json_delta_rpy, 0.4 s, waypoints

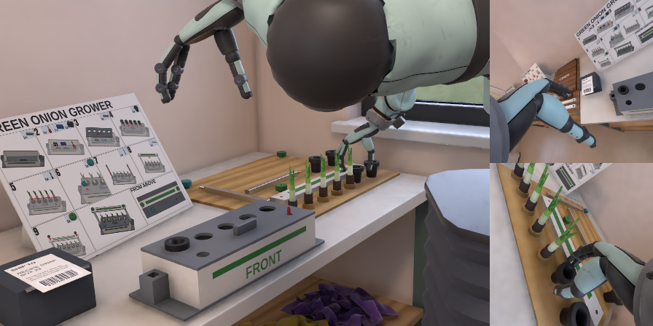R 251 -599 48, 0 0 -100, 100 0 0, 50, tips 13 8 104, 20 70 105, 5 71 105. L 457 114 335, 0 0 -100, -100 0 0, 81, tips 13 10 103, 18 -89 104, 3 -90 105. Base. Camera 294 807 421, 16 -96 -25, -99 -16 -5

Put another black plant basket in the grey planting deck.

{"right": {"position": {"x": 0.4, "y": 0.4, "z": -0.9}, "grip": 0.45, "thumb": {"thumb_x": 0.1, "thumb_y": 7.6, "thumb_z": 0.0}, "index": {"index_x": 0.0, "index_y": -6.7, "index_z": 0.0}, "middle": {"middle_x": 0.0, "middle_y": -7.2, "middle_z": 0.0}}, "left": {"position": {"x": -0.1, "y": -0.2, "z": 0.0}}, "base": {"forward": 0.1, "left": -0.2, "turn_left": 0.0}}
